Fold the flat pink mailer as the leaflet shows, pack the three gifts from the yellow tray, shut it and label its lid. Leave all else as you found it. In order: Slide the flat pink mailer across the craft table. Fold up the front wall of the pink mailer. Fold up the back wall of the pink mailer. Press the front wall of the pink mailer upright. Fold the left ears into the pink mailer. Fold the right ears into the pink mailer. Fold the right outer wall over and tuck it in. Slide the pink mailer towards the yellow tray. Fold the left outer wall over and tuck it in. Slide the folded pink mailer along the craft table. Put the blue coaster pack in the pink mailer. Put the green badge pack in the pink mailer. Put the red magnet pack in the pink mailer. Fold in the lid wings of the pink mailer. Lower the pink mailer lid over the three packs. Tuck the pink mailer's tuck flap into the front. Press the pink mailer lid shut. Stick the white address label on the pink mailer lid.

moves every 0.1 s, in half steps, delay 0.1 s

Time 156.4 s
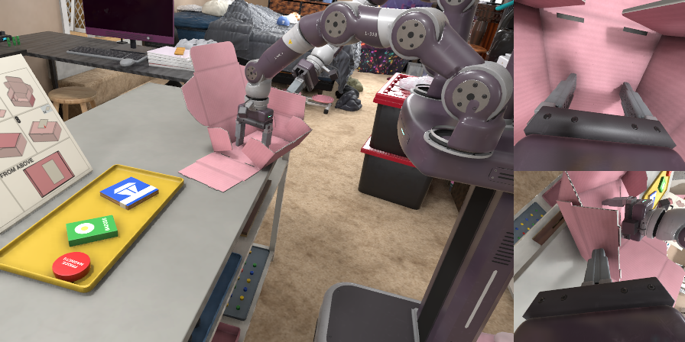C529 R529593537443569455461429441000e597499539 L506622506500600500417500556080e550524470

R481506465
R484510473
R487514476
R490516480
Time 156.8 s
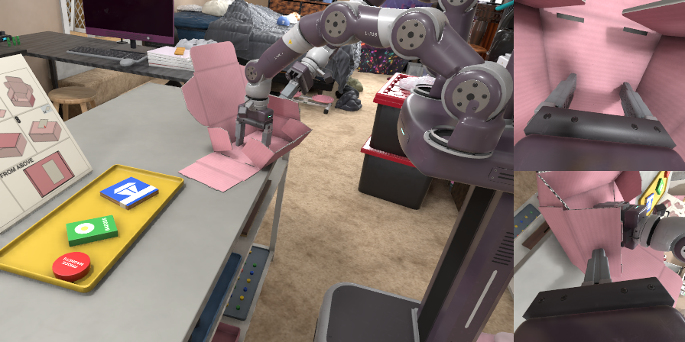C529 R524594530443569455462429441000e595500536 L506622506500600500417500556080e550524470

R492514485
R494512488
hold
R501506498
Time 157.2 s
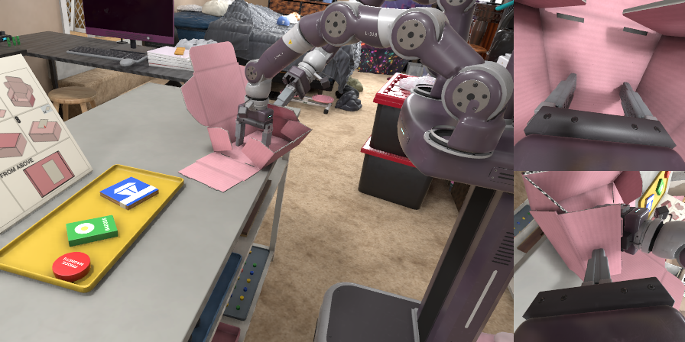C529 R522596527443568454462429441000e593502535 L506622506500600500417500556080e550524470

hold
hold
R509496513496498498500
R519488531495496497514
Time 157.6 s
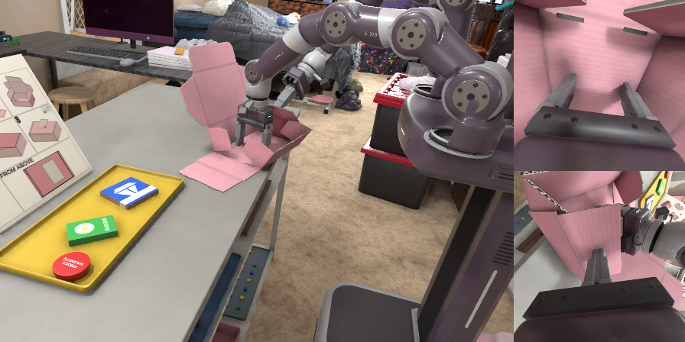C529 R522597526443568454462429441000e592502535 L506622506500600500417500556080e549524470

R530488545496496498512
R538494551501498498528
R539502554
R537512553500500500532 L502504496
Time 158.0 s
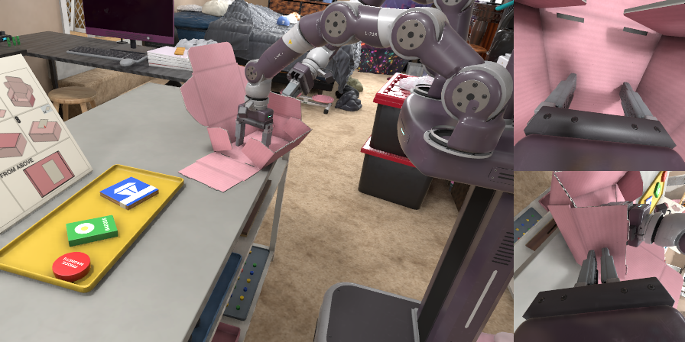C529 R528595535445568451463428442012e595501540 L506622506500600500417500556080e550524470

R537520553 L500492496
R535524548 L498476495500500500505
R522514528 L492450485
R509504509 L488434470
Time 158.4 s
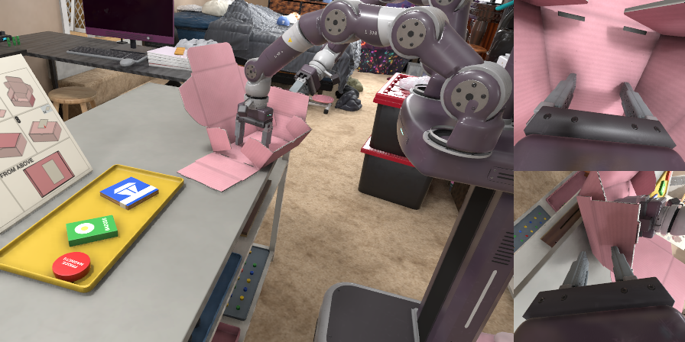C529 R535599547445567451463427442044e598504548 L505620506500600500417500556085e550523470

L488432461
L487436458
L480440449
L475448441498498499505
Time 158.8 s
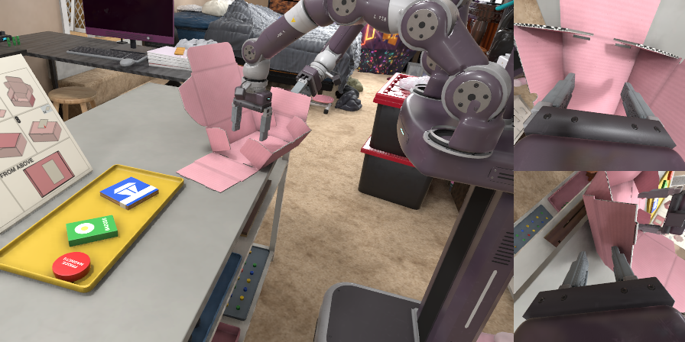C529 R536599548445568451463428442044e598505549 L503606498500600500417499556085e550512464

L475470450
L480492464500500500497
L482500472
L486498473
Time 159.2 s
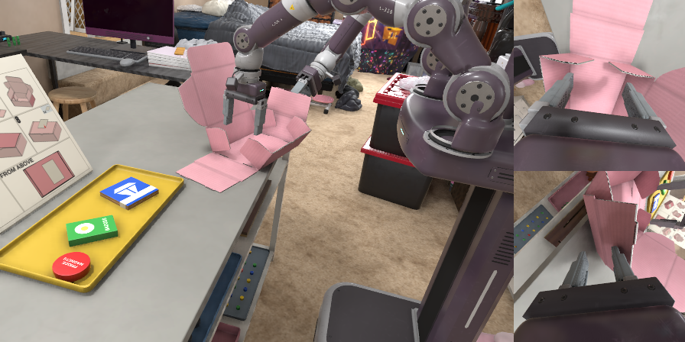C529 R536600548445568451463428442044e598505549 L497600488500600500417500555088e549507458

L493496483
hold
hold
hold
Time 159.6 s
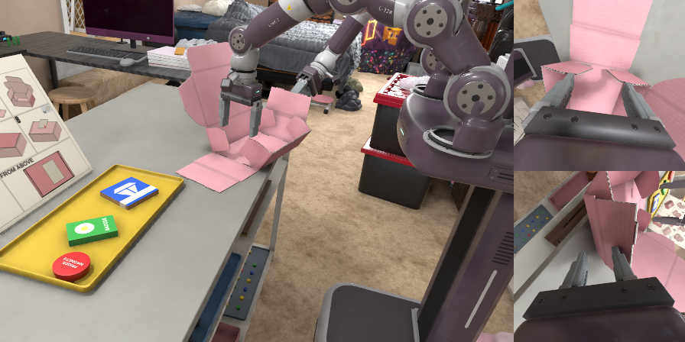C529 R536600548445568451463428442044e598505549 L495600485500600500417500555087e548507456

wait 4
L502498496
hold
hold
hold
L501502494500502500505
L499506488
